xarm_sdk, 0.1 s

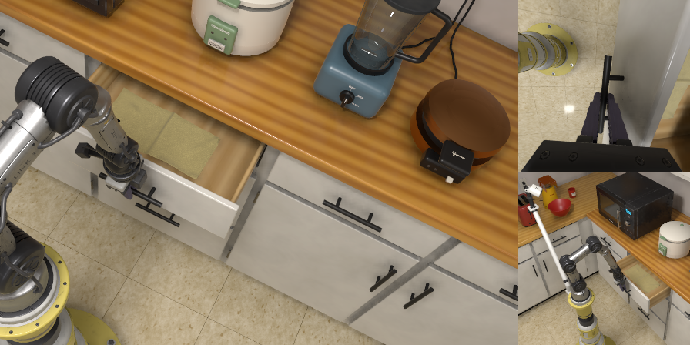R 307 -50 774, 21 -3 -98, 98 0 21, 12. Camera -218 -306 1871, 55 2 -84, 38 -89 23
arm.set_servo_cartesian([307.4, -50.0, 774.0, 168.1, 1.9, 89.7])
arm.set_gripper_position(127)

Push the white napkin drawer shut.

arm.set_servo_cartesian([353.6, -50.8, 774.8, 164.1, 2.4, 89.5])
arm.set_gripper_position(84)
